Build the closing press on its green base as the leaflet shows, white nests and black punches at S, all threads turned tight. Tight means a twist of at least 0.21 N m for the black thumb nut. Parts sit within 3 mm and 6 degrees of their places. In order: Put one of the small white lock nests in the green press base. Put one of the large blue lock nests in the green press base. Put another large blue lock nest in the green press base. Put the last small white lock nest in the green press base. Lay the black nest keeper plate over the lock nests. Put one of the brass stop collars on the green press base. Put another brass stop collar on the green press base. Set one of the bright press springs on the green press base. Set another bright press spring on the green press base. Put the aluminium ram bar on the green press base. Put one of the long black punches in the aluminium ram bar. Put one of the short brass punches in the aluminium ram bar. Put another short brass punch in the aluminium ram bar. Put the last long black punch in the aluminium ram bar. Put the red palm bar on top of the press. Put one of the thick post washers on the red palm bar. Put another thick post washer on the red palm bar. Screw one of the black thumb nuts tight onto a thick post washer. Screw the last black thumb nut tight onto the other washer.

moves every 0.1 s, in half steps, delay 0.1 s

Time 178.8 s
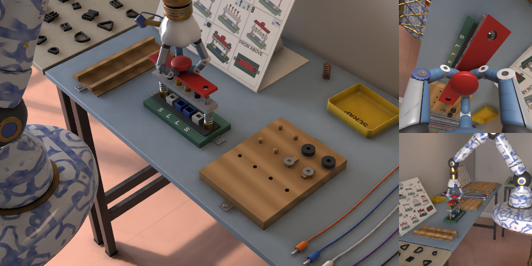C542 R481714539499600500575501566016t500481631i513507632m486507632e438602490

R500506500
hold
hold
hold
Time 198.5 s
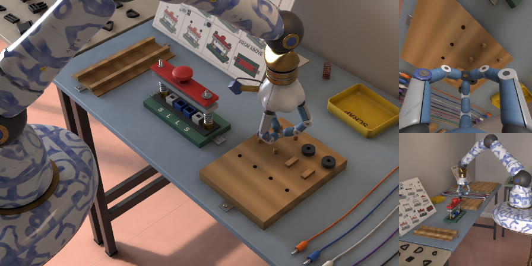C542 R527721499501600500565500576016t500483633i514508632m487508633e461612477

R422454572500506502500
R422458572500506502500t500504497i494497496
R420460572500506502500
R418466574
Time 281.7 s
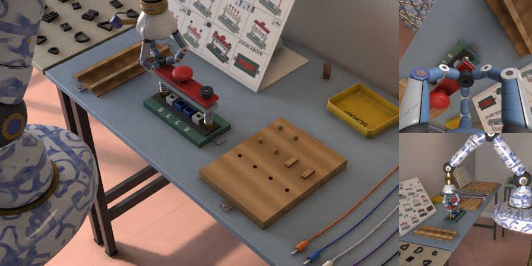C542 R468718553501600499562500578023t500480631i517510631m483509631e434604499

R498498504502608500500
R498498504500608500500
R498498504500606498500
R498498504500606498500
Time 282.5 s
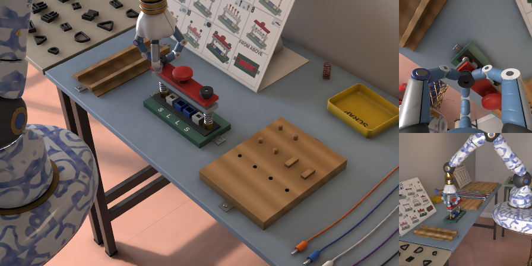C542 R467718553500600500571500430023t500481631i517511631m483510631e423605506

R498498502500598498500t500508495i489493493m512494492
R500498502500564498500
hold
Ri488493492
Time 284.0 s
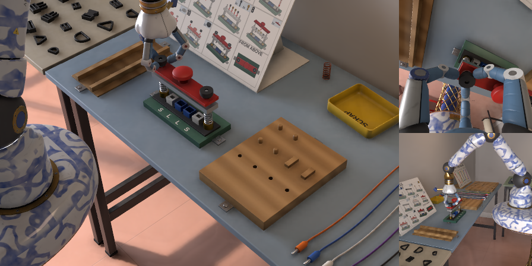C542 R467718554501600499568499426029t500479631i520513632m480511632e423605506

R502500500498392500500m502500499
R500498500498392500500i499500500m502500499
R500498500498394502500
R502498500498394502500m503500499
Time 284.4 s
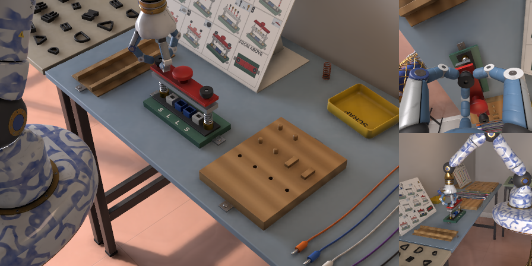C542 R467718553501600499600499506029t500479631i520512632m480511631e429604502

R500500502498392500500m504500499
R500500500500394500500
R500500500500394502500
R500500500498394502500
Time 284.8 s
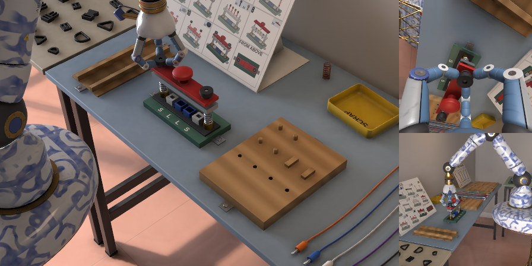C542 R467718553501600499574499567028t500478631i519512632m481512631e432604500

R500500500498392500500t500500499
R500500500498392500500
R500500502498392500500
R500500502498394500500t500501499
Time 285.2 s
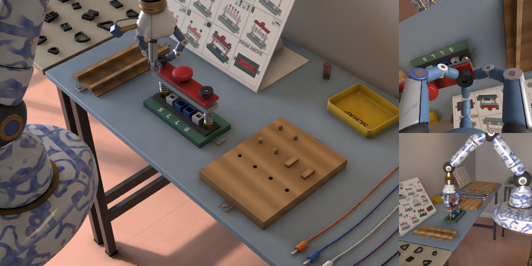C542 R467718553501600499495501600028t500477631i519512632m482512631e438604496

R500500500498394502500
R500500500498394502500t500502499
R500500500500392502500
R498500500500394500500t500502499
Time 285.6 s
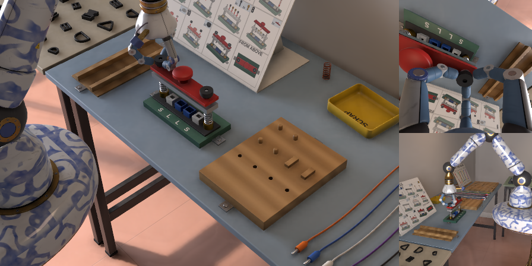C542 R467718553501600499426501567028t500478630i519512632m483512630e444605493

R500500500498394500500m499500500
R500500500498394500500t500502500
R500500502498392500500
R498500500498392500500t500502500
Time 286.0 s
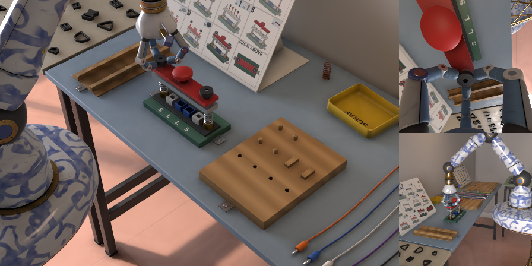C542 R467718553501600499400501505028t500478630i519513632m483512630e448607491

R498500500500392502500
R498502500500394502500
R500500500498400500500t500499502i502499501m499499502
R500500500498438500500m501498502
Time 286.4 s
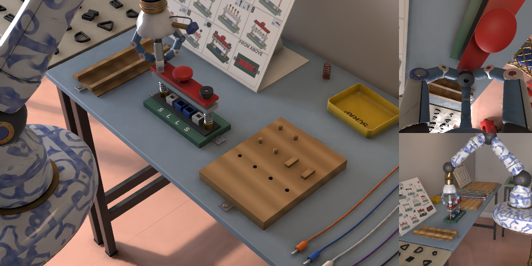C542 R467718553501600499426500433027t500479631i519513632m482512630e453609487

R500500500500478500500t500498502m502498502
Rm503498501
R500500500500510500500t500508496i490494494m508495494
R500500500500546500500t500516491i480489486m517490486
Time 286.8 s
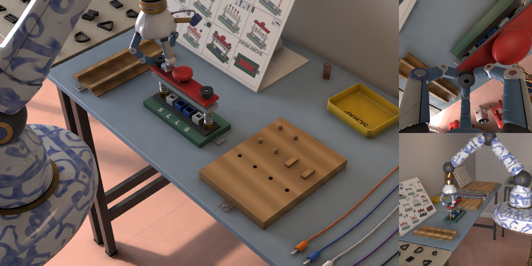C542 R467718554501600499448500415028t500477633i521512633m483510633e455610486

R500500500502582500500t500520486i475486478m523487478
R500498500502600500500t500516490i478488483m520488483
R498496500502604500500t500517489i477487482m521488482
R498496498500606498500t500516490i478487483m521490483
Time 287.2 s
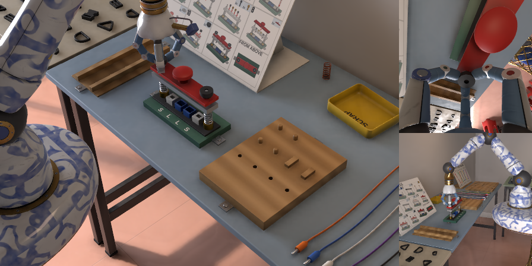C542 R467718554501600499413500450021t500481631i518511631m485508630e452609488

R498496498500604498500i479487484m520491484
R498496500502604500500t500515490i480488485m520492485
R498496500502604500500i481488486m519492486
R496496500502604500500t500514491m519493487
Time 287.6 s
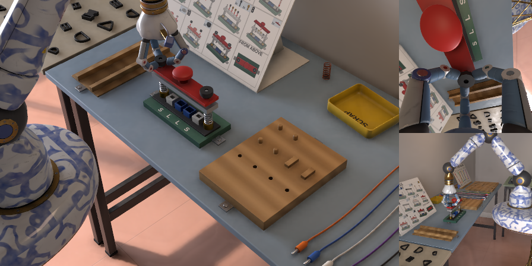C542 R468718553501600499406501534021t500481631i518511631m485507631e445606492

R496496500502604500500i482489487m518493487
R496496500500604500500t500513491i483489487
R494496502500604500500i483489488m518494487
R494496502502604498500
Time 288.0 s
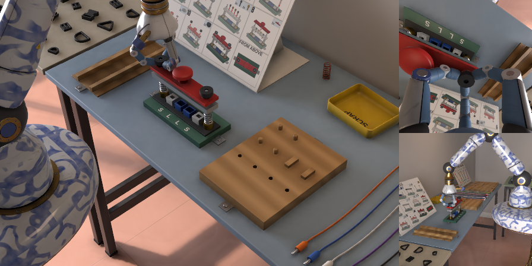C542 R468718553500600499455501589022t500481632i518511631m484507631e440605495

R494496502502604498500i484490489m517494488
R494496504502604500500t500513492
R494496504502604500500
R496496504502604500500
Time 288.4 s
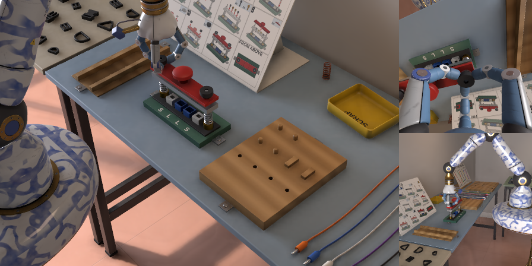C542 R468718553500600499530501595022t500481632i517511631m484507631e436604498

R496496506500596498500
R496496506500562498500
Ri485489489m518495487
hold
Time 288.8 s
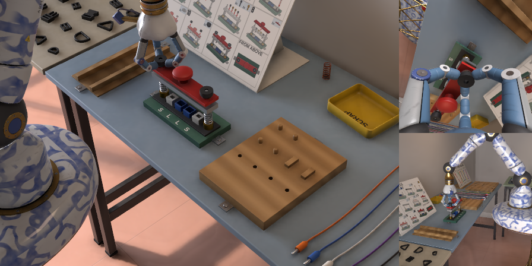C542 R468718553501600499575500566022t500481631i517511631m484508632e433604500

hold
R498496506500522500500
R498496506500544500500
R498496506500554500500
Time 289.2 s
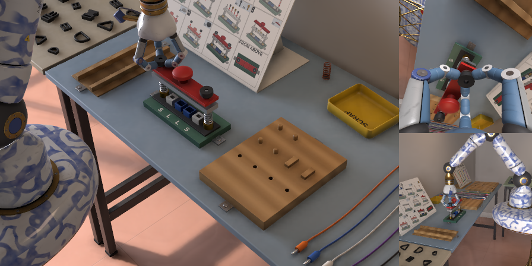C542 R468718553500600499583500556022t500481632i518510631m484509632e432604501

R498496506502556498500
R498496506502556498500
R498496506500554500500t500511492i484493489m517491487
R498496506500556500500
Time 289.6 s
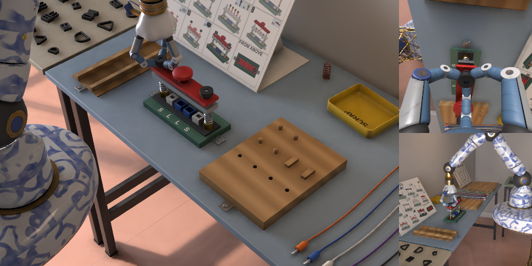C542 R467718553501600499597499523022t500482631i519508631m485511632e430604502

R500496506500556500500t500511493i483494489m516490487
R500496504502556498500
R500496504502556498500t500510493i483494489
R500496504500556500500m517490487
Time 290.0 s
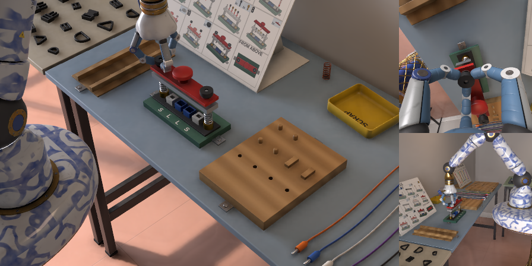C542 R467718553501600499598499482022t500482631i518509631m484511632e427604504

R500496504500556500500
R500496504500556500500
R500496504502556498500
R500496502500554498500t500510494i483494490m517489487
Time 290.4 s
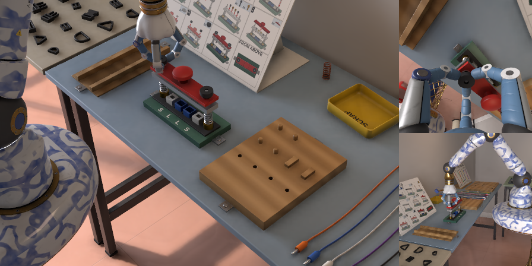C542 R467718553500600499583499444022t500482631i518509631m484511632e425605505

R500496502500556500500
R500496502500556500500
R500496502502556500500i483494489m515490488
R500498502502556500500
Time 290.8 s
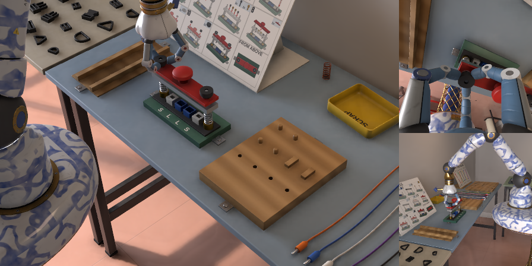C542 R467718553501600499549499413022t500482631i518510632m484511632e422606508

R500496502500556500500
R498496502500556500500t500509494i484495490
R498498500500554498500
R498498500500554498500
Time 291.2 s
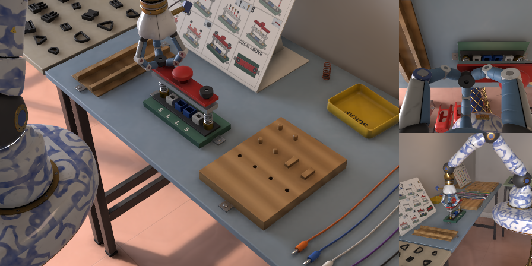C542 R467718553500600499515499401022t500482631i518511632m484511632e420606509

R498496500500556500500m516489487
R498496500500556500500
R498496500500556500500
R498496500500556500500
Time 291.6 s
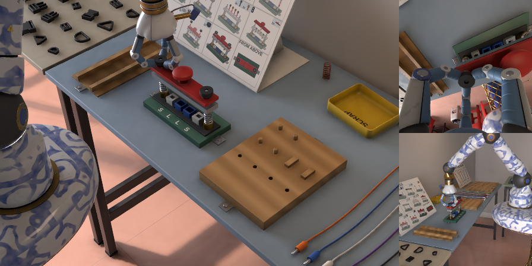C542 R468718553501600499474499403022t500482631i518511632m484511632e417607511

R496498500500552500500
R496496500500534500500
hold
hold
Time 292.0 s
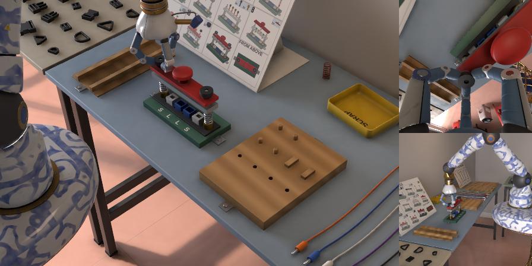C542 R468718553501600499442500418022t500482631i518510632m484510632e415608513

R498498500500500500500i483495489m517489487
hold
R498498500
hold
